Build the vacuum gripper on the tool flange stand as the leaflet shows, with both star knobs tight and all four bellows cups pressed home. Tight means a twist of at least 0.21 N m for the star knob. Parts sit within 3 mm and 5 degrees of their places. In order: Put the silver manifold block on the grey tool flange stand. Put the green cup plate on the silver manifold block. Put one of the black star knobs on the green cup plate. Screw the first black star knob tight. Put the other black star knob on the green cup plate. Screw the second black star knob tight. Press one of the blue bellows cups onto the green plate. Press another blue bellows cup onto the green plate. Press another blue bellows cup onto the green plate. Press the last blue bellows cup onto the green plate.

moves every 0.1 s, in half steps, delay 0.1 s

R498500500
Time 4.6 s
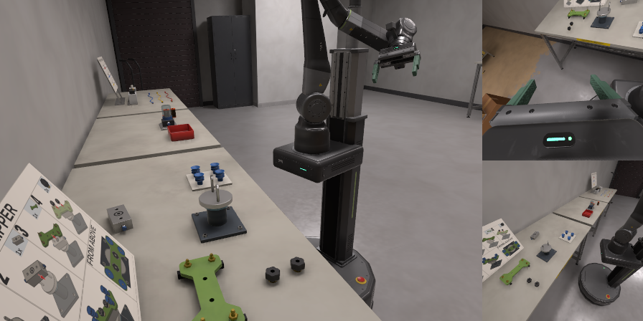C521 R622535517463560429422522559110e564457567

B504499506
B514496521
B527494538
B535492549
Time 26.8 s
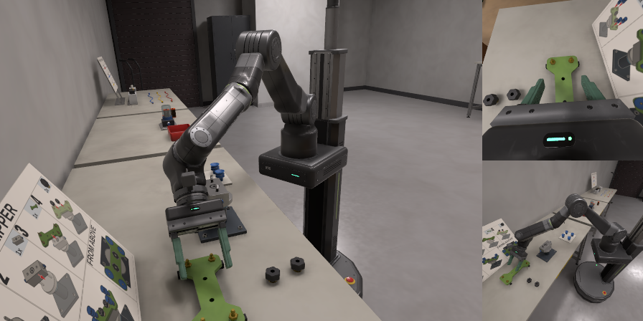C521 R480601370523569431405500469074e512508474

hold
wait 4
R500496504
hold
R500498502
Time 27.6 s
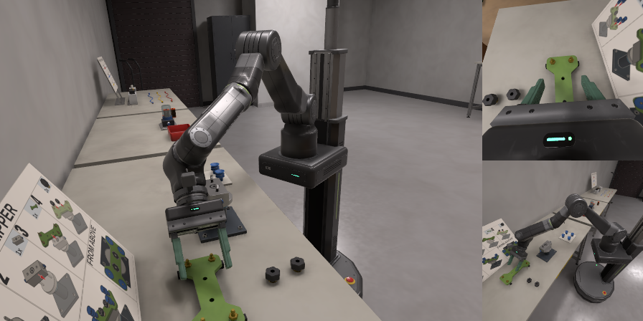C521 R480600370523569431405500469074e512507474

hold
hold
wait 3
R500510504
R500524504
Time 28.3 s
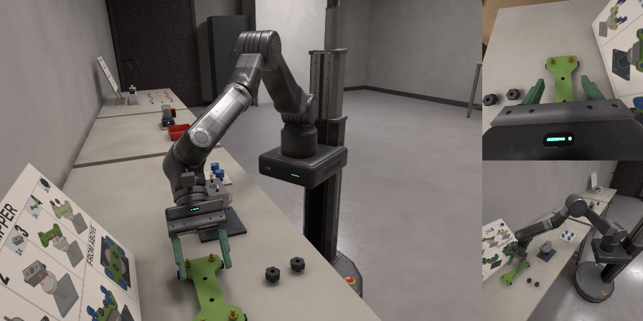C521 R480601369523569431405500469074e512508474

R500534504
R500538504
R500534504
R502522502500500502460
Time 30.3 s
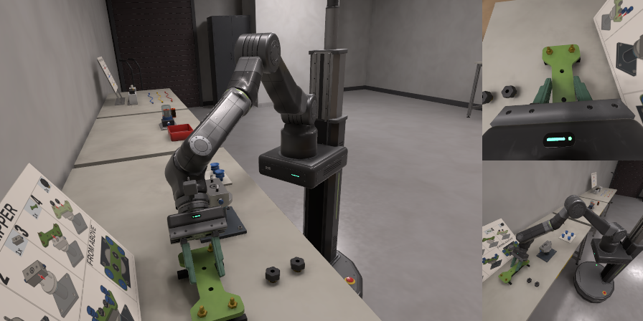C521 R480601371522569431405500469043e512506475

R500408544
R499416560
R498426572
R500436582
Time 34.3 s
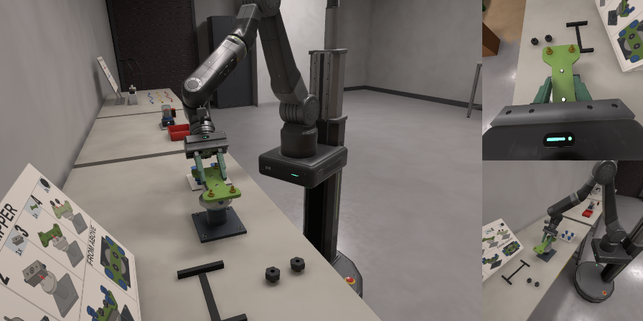C521 R479585435522569431405500469043e514473515

R502506502
hold
hold
R500500500500500500519
hold
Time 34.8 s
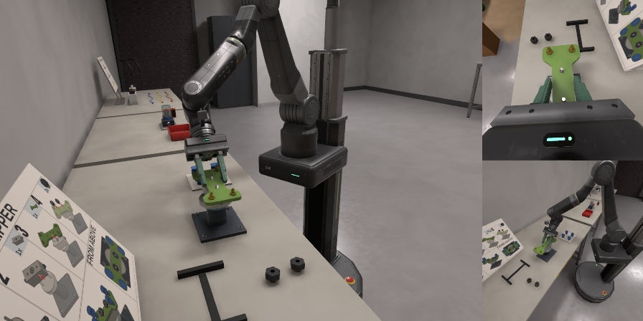C521 R479586435522569431405500469043e514473514

hold
hold
hold
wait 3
R502486502
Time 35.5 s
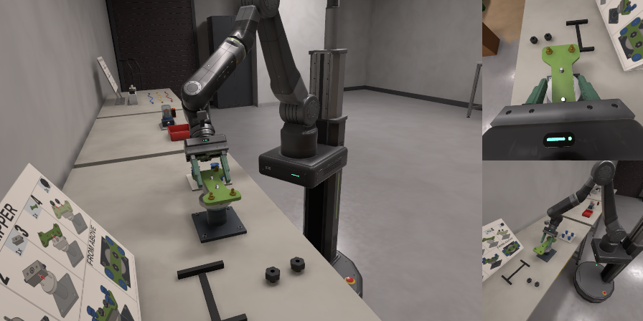C521 R479586435522569431405500469062e514473514

R504472500
R517456489502490502500
R531448476506478502500
R542462466512462507500
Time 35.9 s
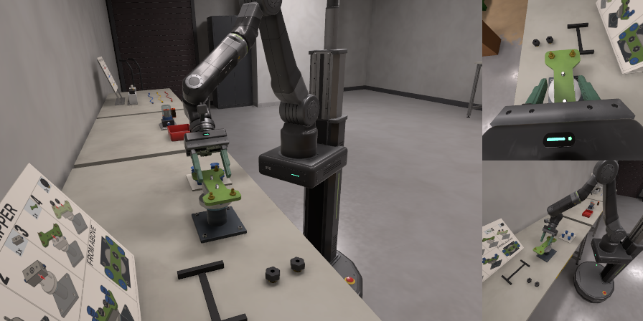C521 R482579434525570433407499464062e518471516

R548480465516448509500
R550490463517442511500
R550496463515440515488
R552500461513438517500
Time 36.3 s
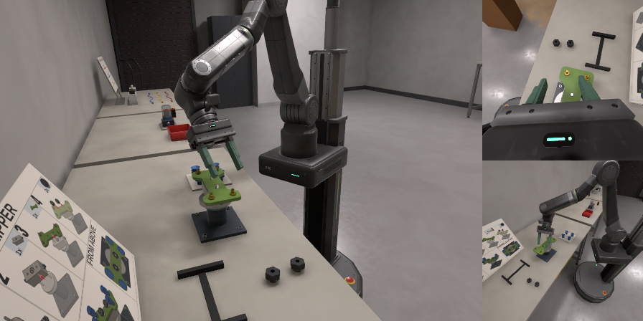C521 R492575425542580456428499431062e520475506

R552502461513438517500
R550506459511438519500
R548510457507436522500
R546512456505432524500
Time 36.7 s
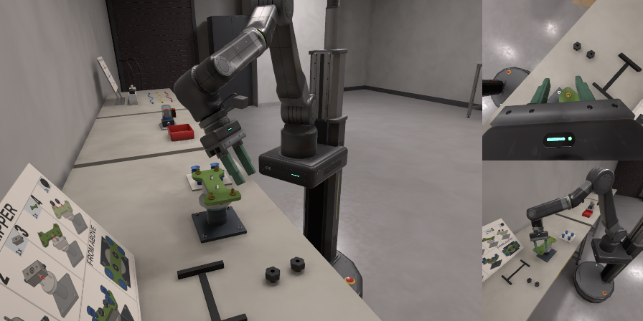C521 R503576416544589485469500405050e525483492

R546516456503432524500
R547522452499430524500
R545526450495428524500
R545532450493428524500
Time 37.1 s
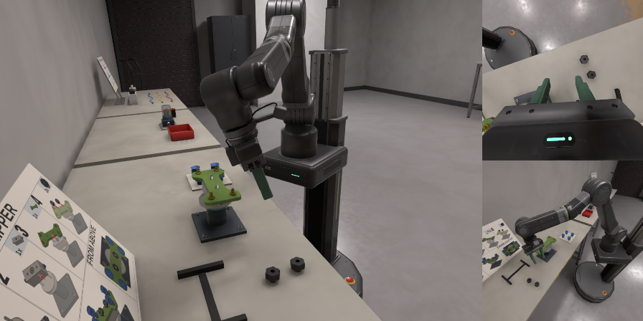C521 R513580405528596506523500403050e535491479

R543538450489428523500
R539548452483426523500
R532556458481426519500
R526566467483440513500
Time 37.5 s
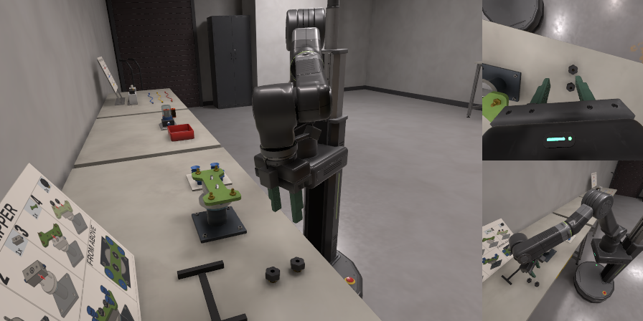C521 R522590394507600507572500430050e545498472

R517572477487460509500
R509558490492480506500
R502534498
R500514504
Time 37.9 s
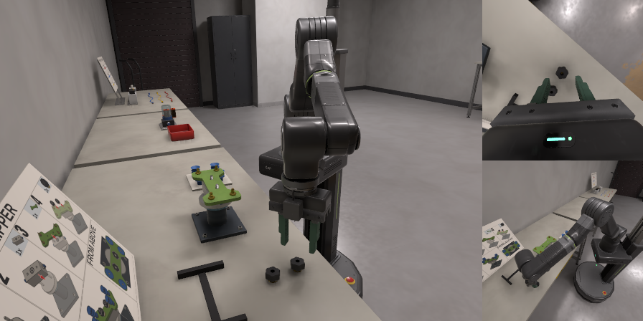C521 R525604389500600500587500452050e547502468

hold
hold
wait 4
R498496502
hold
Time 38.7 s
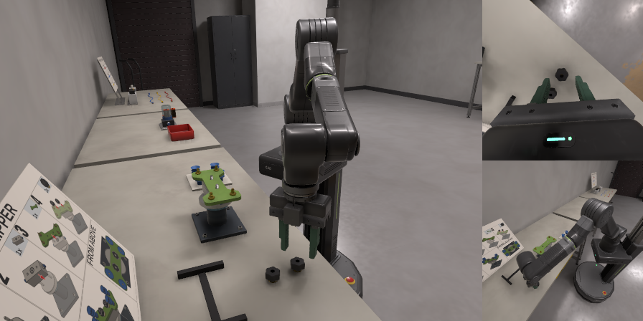C521 R525605389500600500587500451050e547502468

hold
R500498504
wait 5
R500510504
R500522504
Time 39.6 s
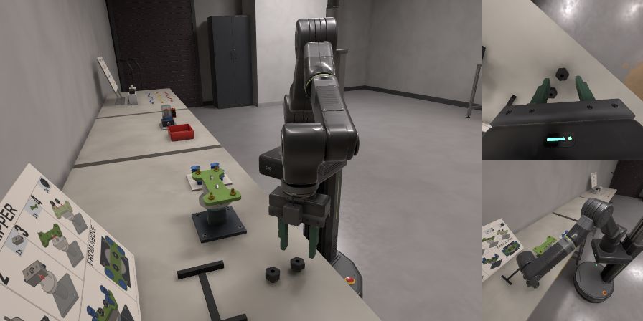C521 R525605389500600500587500451050e547503468

R500534504
R500538504
R500532504
R500518504500500500464
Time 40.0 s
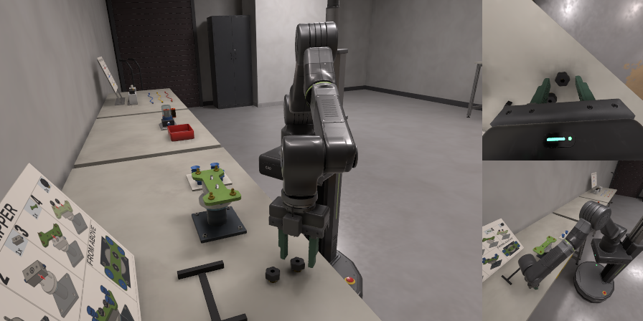C521 R525613390500600500587500451050e547506466

R500508502
hold
hold
hold
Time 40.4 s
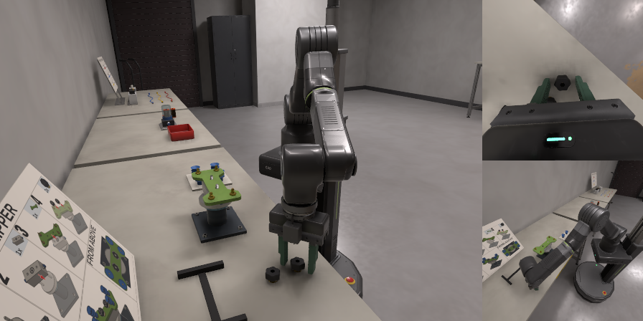C521 R525615389500600500587500451037e547507465

hold
hold
hold
R500484504500498500500
R498468504500492500500
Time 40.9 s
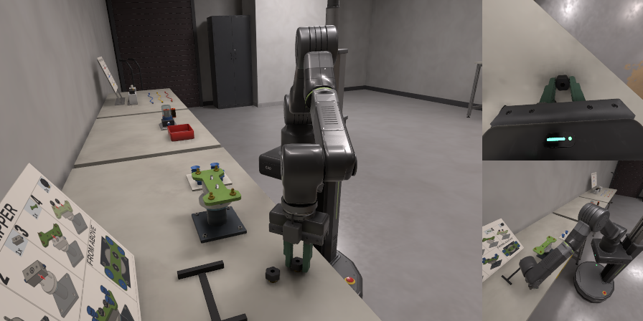C521 R525614390500600500588500452027e547506466

R496446506500470500500
R493428510500446500500
R487418515500426500500
R481420523500414500500
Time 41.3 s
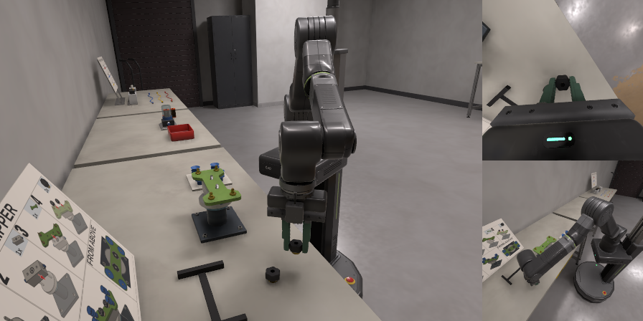C521 R523600391500600500599500488027e546499471

R474424529502410500500
R468428534502408500500
R464436540500406500500
R459442546500406500500
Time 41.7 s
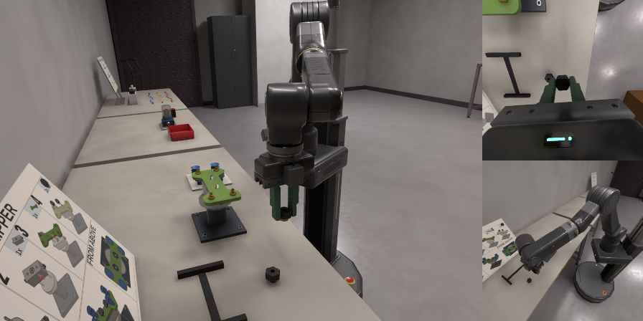C521 R517585398500600500584500555027e543489480

R453448550500408500500
R451454553500408500500
R449462557500408500500
R447468559500408500500
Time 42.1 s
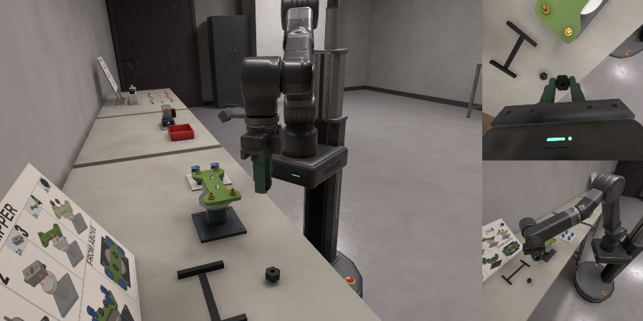C521 R506575409500600500528500596027e539481489

R445476559500406500500
R443482561500406502500
R443492561500408502500
R443500561500410500500
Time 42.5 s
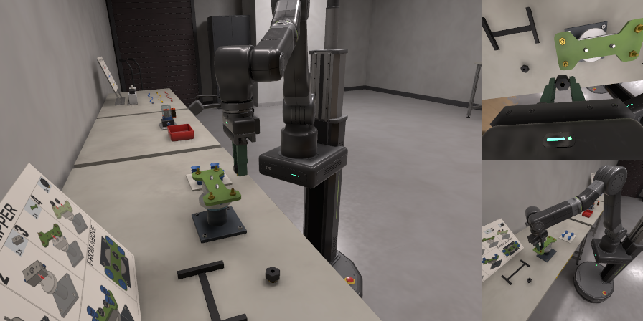C521 R493571422500600500458500591027e534476497

R447516559500424500500
R453530554500444500500
R472534533500470500500
R489528511500490502500
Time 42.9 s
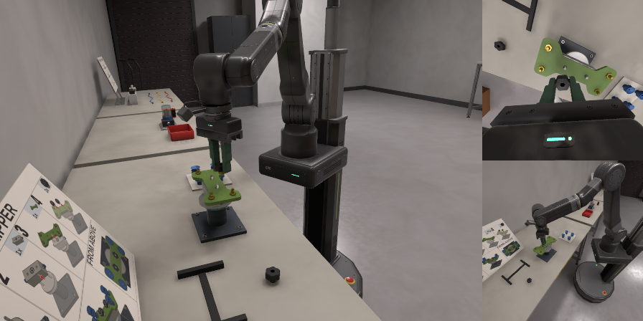C521 R484577433501600500424501565027e530475501

R500516502
R502504502
hold
hold
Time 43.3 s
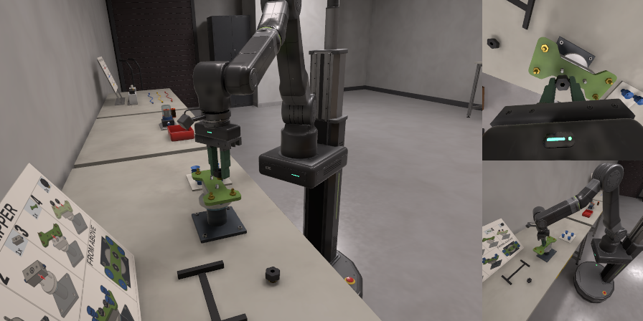C521 R483579433500600500423500564027e529476500

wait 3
R494500494500494500500
R487502487500490498500
R489506489500492498500
R494512496500496500500
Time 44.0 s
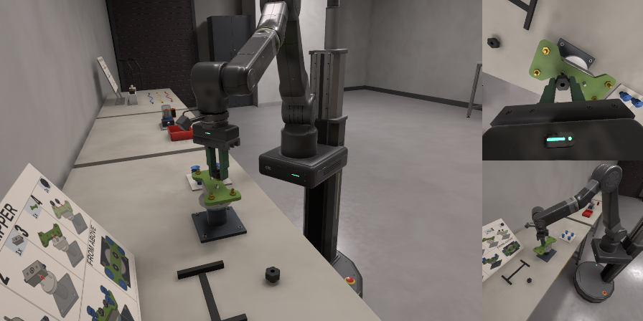C521 R482580431501600500421501561027e528478498

R498512500
R500510502
R500508502
R502506502500504500500
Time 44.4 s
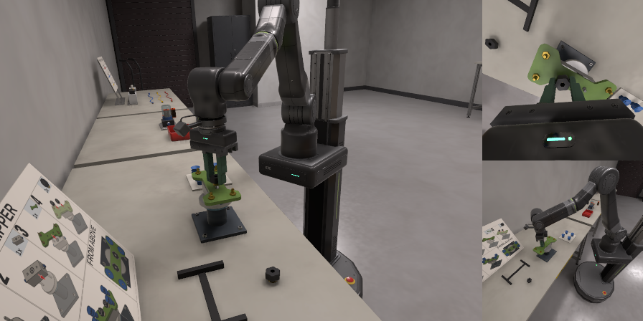C521 R481582430500600500420500560027e527479497

R502504502500522500500
R500500502500546500500
R500500502500574500500
R500500502500596500500
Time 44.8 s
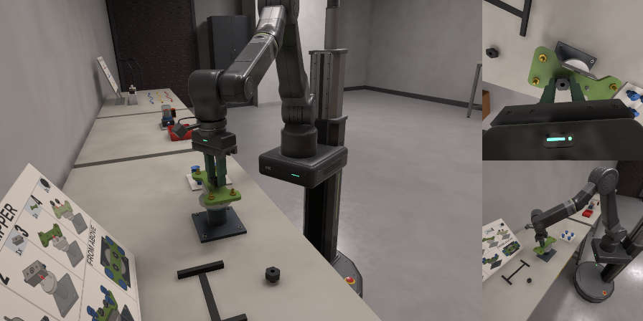C521 R481583430500600500438500578027e527479496

R500500502500604500500
R500500502502606500500
R500500500502606500500
R500500500502606500500
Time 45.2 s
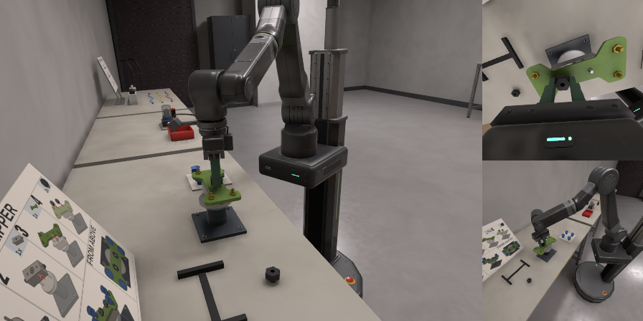C521 R481583430500600500512500599027e527479496

R500500500502606500500
R500500500500606500500
R500500500500606500500
R500500502502606500500
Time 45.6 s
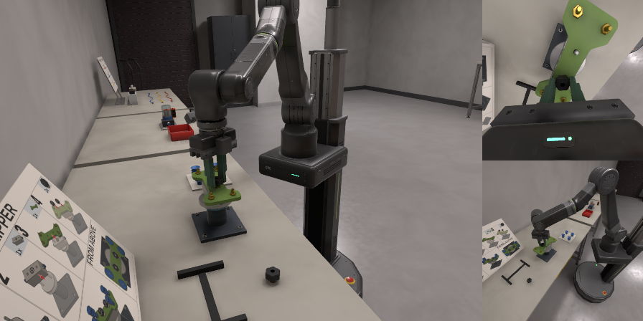C521 R481583430500600500580500559027e527479496

R500500502502606500500
R500500502500606500500
R500500502500606500500
R498500502500606500500
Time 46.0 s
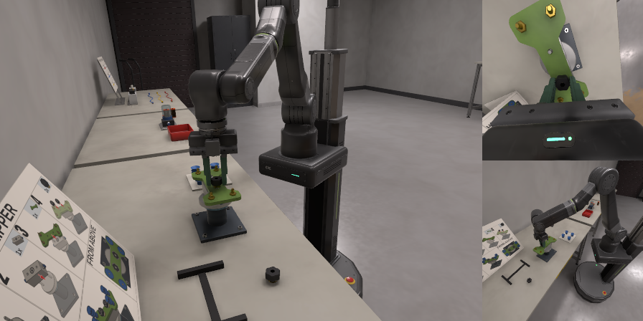C521 R481583430500600500598500482027e527479496

R498500502500606500500
R498500502500606500500
R500500502500606500500
R500500502500606500500
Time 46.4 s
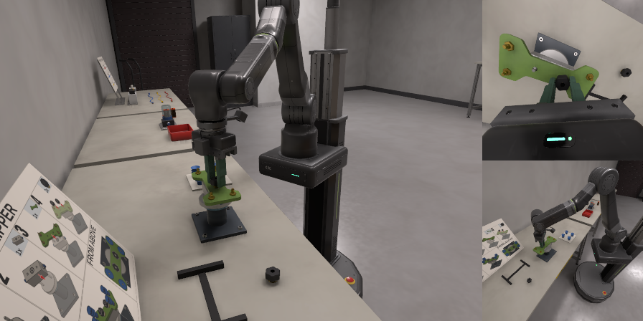C521 R481583430500600500555500416027e527479496

R500500502500606500500
R500500502500606500500
R500500502500606500500
R500500502500608500500
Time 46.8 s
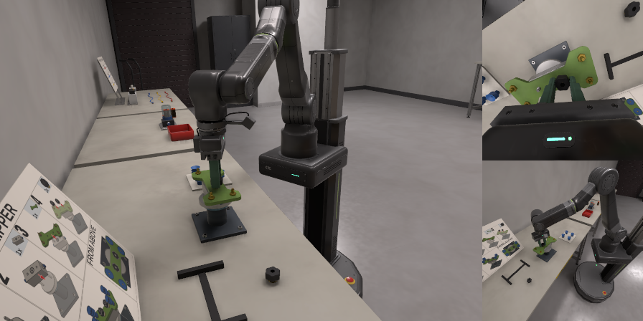C521 R481583430500600500477500403027e527479496

R500500502500608500500
R500500502500606500500
R500500502500606500500
R500500502500604500500
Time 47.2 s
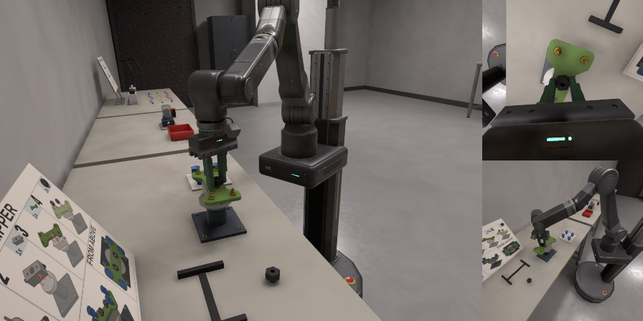C521 R481583430500600500413500450027e527479496

R500500502500596500500
R500500502500584500500
R500500502500550500500
R500500502500516500500
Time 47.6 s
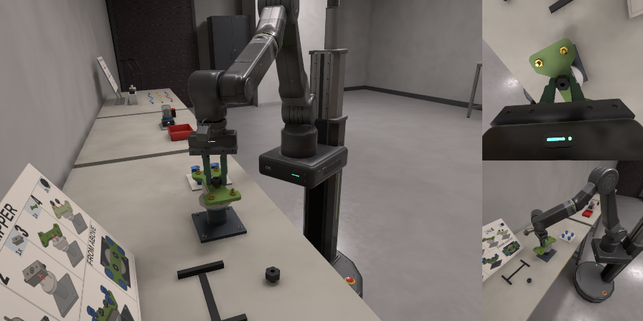C521 R481583430500600500401500515027e527479496

hold
hold
R500500502500498500512
hold
hold
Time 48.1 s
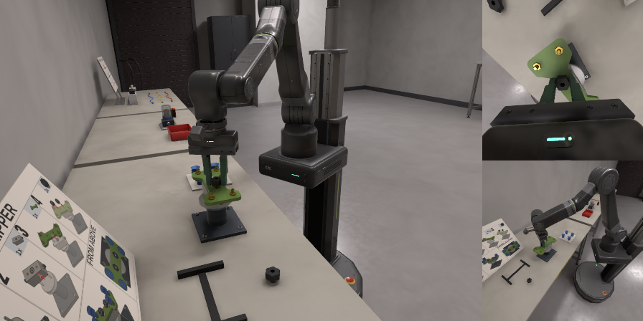C521 R481583430500600500402500518029e527479496

hold
hold
R502498504500492500500
R500498502500458500500
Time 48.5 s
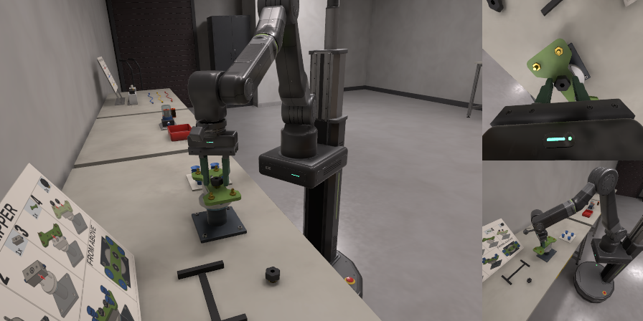C521 R481584430500600500401500516039e527479496

R500498502500422500500
R500498502500402500500
R500498502498394500500
R500498502498392498500
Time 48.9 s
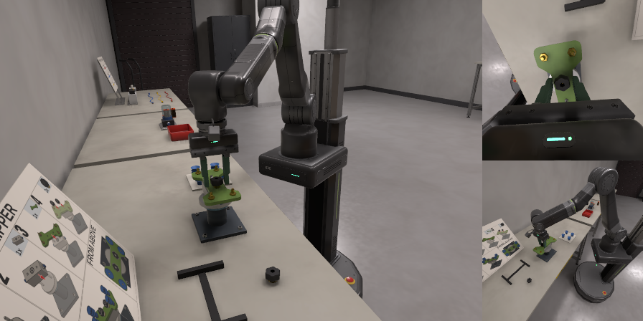C521 R481584430500600500410500457039e527479496

R500500502500392500500
R500500502500392500500
R500498502500392500500
R500498502500392500500
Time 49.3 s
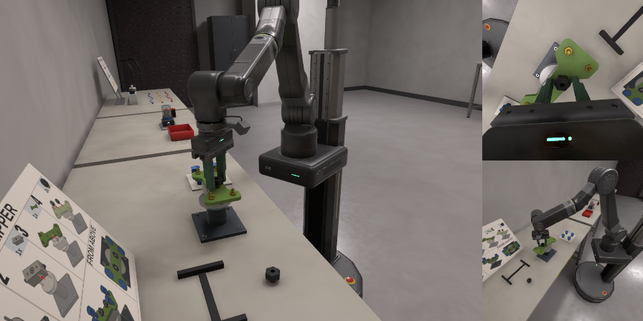C521 R481584430500600500470500404039e527479496

R502498500500392500500
R502498500500392500500
R500498502500392500500
R500498502500392498500
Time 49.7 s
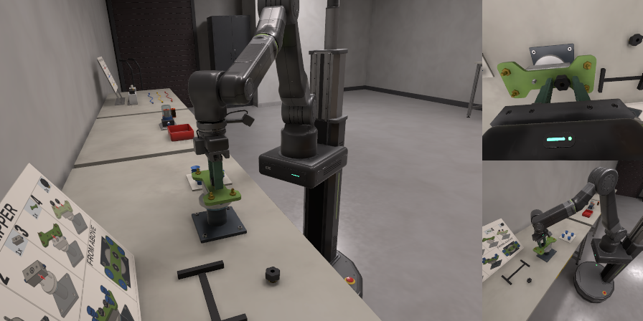C521 R481584430500600500551500414039e527479496

R500498502500392498500
R502500502498392500500
R502500502498392500500
R502498502500392500500
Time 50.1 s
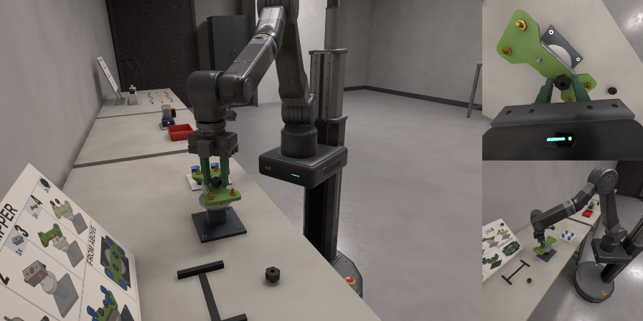C521 R481584430501600500598499479039e527479496

R500498502500392500500
R502498502500392500500
R502498504500392500500
R502498504498392500500
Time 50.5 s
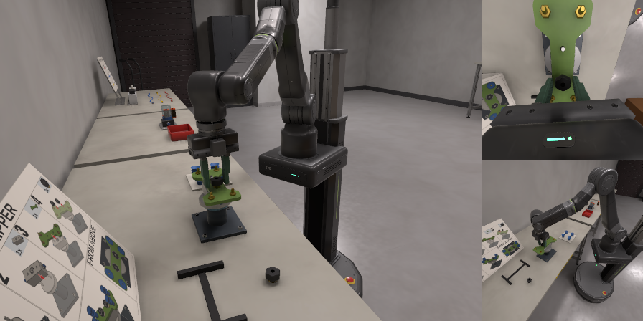C521 R481584430501600501581499558039e527479496

R500498502498392500500
R500498502500392500500
R500500502500394500500
R500498504498406500500
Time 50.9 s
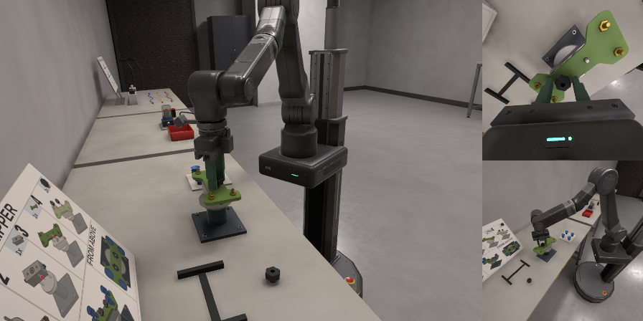C521 R481584430500600501512499599039e527479496

R500498504498424500475
R502498502500456500500
R502500502500484500500
hold
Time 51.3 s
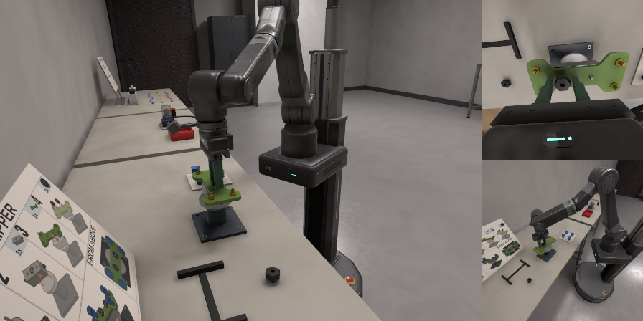C521 R481584430500600500466500594039e527479496

hold
R500498502
R500498502500506500500
R500498502500538500500
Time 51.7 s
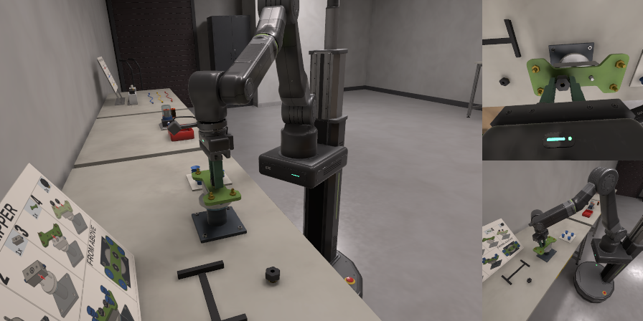C521 R481584430500600500466500594027e527479496

R500498502500572500500
R500498500500594500500
R500498500500604500500
R500498500500608500500
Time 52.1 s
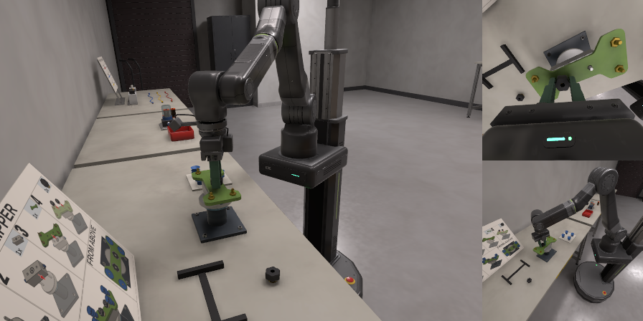C521 R481584430501600500523500597027e527479496

R500498500500610500500
R500498500502610500500
R500498502502610500500
R500498502502610500500
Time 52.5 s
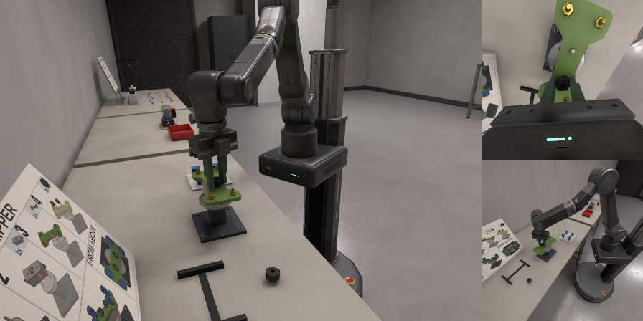C521 R481584430500600500588500548027e527479496

R500498502502608500500
R500498502502608500500
R498498502502610500500
R498498502502610500500
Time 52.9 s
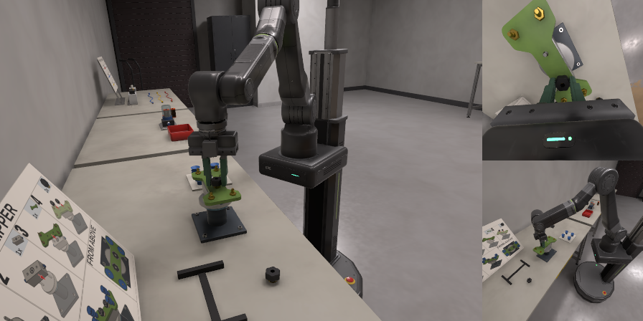C521 R481584430500600500594500467027e527479496

R498498502500610500500
R500498502500608500500
R500498502500608500500
R500498502500610500500
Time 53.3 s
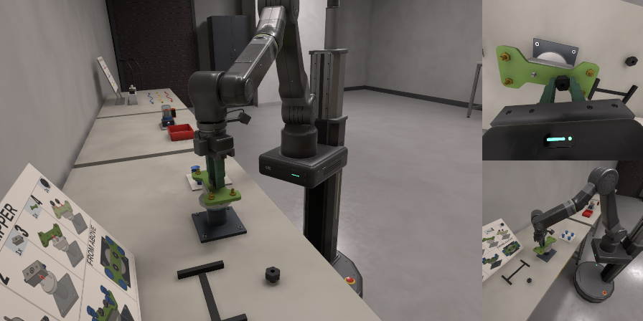C521 R481584430500600500539500408027e527479496

R500498502500610500500
R500498502500610500500
R500498502500610500500
R500498502500608500500
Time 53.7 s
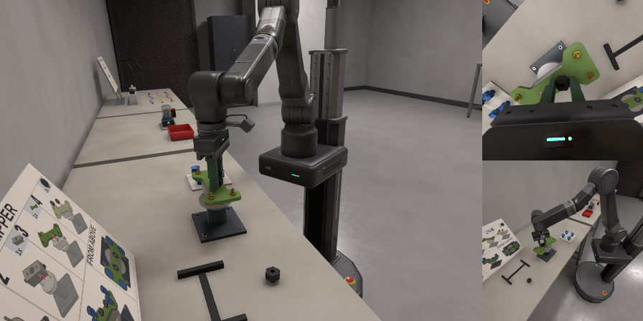C521 R481584430500600500457500410027e527479496

R500498502500608500500
R500498502500610500500
R500498502500608500500
R500498502500596500500
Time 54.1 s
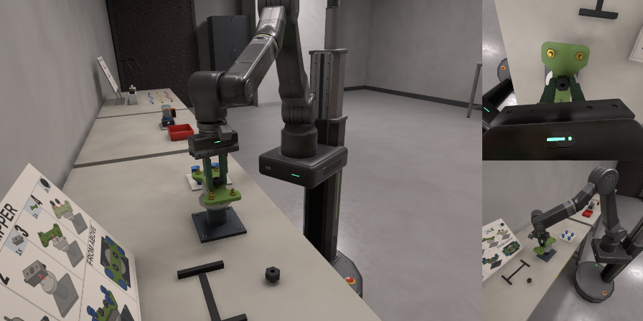C521 R481584430500600500404500471027e527479496

R500498502500578500512
R500498502500546500500
R500498502500516500500
hold
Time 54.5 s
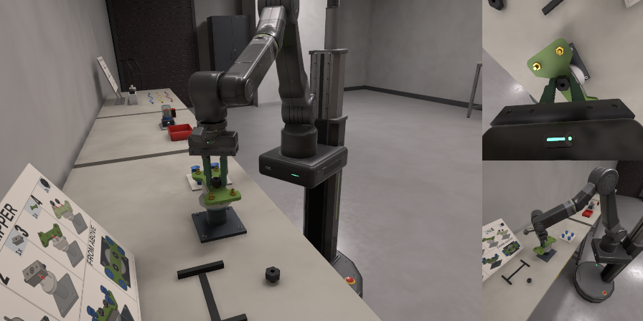C521 R481584430500600500402500518037e527479496

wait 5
R502500502
hold
hold
hold
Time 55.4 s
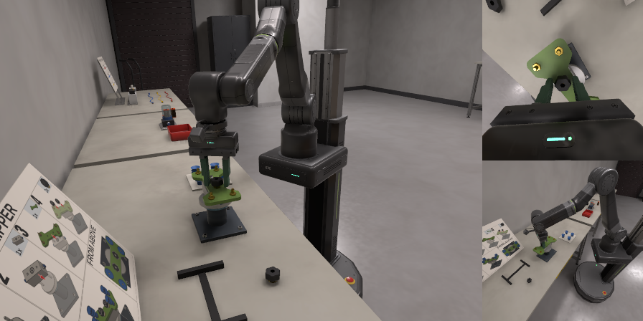C521 R481584430500600500402500518039e527479496

R500498504500458500500
R500498502500416500500
R500498502500400500500
R500498502500394498500
